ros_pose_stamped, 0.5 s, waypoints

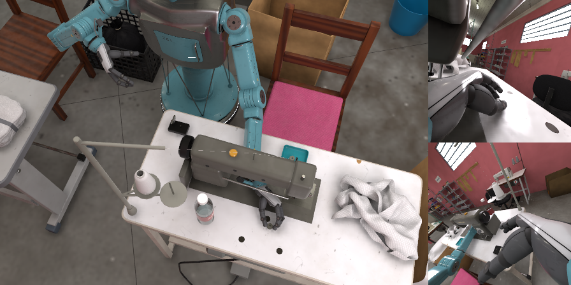R 436 -61 1027, -24 89 -40, 96 16 -22, 96, tips 15 -12 123, 21 106 124, 4 106 125. L 782 552 773, 89 9 -44, -5 -96 -29, 20, tips 15 -43 123, 21 -81 126, 3 -74 127. Camera 1163 513 2204, -40 -15 -90, -30 95 -3
right_pose: {position: {x: 0.4364, y: -0.0614, z: 1.0271}, orientation: {x: -0.584, y: -0.597, z: -0.278, w: 0.474}}
right_gripper: {position: 0.0960}
right_thumb: {thumb_x: 0.0150, thumb_y: -0.0120, thumb_z: 0.1231}
right_index: {index_x: 0.0212, index_y: 0.1056, index_z: 0.1243}
right_middle: {middle_x: 0.0040, middle_y: 0.1063, middle_z: 0.1253}
left_pose: {position: {x: 0.7818, y: 0.5520, z: 0.7732}, orientation: {x: -0.844, y: 0.098, z: -0.515, w: 0.112}}
left_gripper: {position: 0.0196}
left_thumb: {thumb_x: 0.0148, thumb_y: -0.0432, thumb_z: 0.1229}
left_index: {index_x: 0.0208, index_y: -0.0814, index_z: 0.1256}
left_middle: {middle_x: 0.0035, middle_y: -0.0741, middle_z: 0.1271}

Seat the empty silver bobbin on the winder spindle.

right_pose: {position: {x: 0.4368, y: -0.0613, z: 1.0270}, orientation: {x: -0.584, y: -0.597, z: -0.278, w: 0.474}}
left_pose: {position: {x: 0.7823, y: 0.5519, z: 0.7717}, orientation: {x: -0.845, y: 0.098, z: -0.514, w: 0.111}}
left_gripper: {position: 0.0247}
left_thumb: {thumb_x: 0.0143, thumb_y: -0.0362, thumb_z: 0.1245}
left_index: {index_x: 0.0206, index_y: -0.0815, index_z: 0.1256}
left_middle: {middle_x: 0.0021, middle_y: -0.0692, middle_z: 0.1293}
